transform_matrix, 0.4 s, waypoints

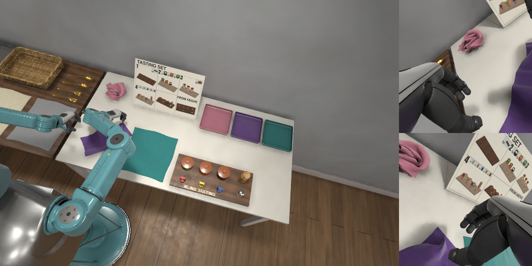R 593 -109 914, 0 0 -100, 84 -54 0, 42, tips 15 19 125, 21 75 125, 4 76 126. L 519 99 919, 1 -7 -100, -100 -7 0, 42, tips 15 -18 124, 21 -76 125, 4 -76 125. Base. Camera 36 -581 2051, 46 0 -89, 18 -98 10
right matrix: 0.539 0.842 0.002 0.593 0.842 -0.539 0.000 -0.109 0.000 0.002 -1.000 0.914; gripper: 0.042; thumb: 0.015 0.019 0.125; index: 0.021 0.075 0.125; middle: 0.004 0.076 0.126
left matrix: 0.073 -0.997 0.007 0.519 -0.995 -0.073 -0.069 0.099 0.069 -0.002 -0.998 0.919; gripper: 0.042; thumb: 0.015 -0.018 0.124; index: 0.021 -0.076 0.125; middle: 0.004 -0.076 0.125
base: 0.000 0.000 0.000

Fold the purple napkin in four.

right matrix: 0.583 0.813 0.004 0.561 0.813 -0.583 0.000 -0.104 0.002 0.004 -1.000 0.904; gripper: 0.046; thumb: 0.015 0.016 0.125; index: 0.021 0.078 0.125; middle: 0.004 0.079 0.126
left matrix: -0.272 -0.962 -0.001 0.553 -0.962 0.272 -0.030 0.087 0.030 -0.008 -1.000 0.923; gripper: 0.047; thumb: 0.016 -0.016 0.124; index: 0.021 -0.078 0.125; middle: 0.004 -0.078 0.125
